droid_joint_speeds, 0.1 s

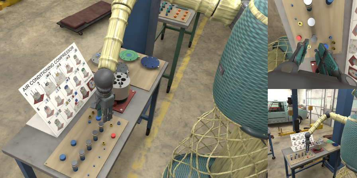R joints 101 18 54 103 94 55 38, 674 34 106, 1 1 -100, 68 -74 -1, 32. Torso joints 829. Camera 567 762 991, -2 -72 -69, -100 -4 7

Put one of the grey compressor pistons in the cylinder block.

[-0.08, -0.08, 0.00, -0.14, 0.00, -0.02, -0.03, 0.71, 0.000]
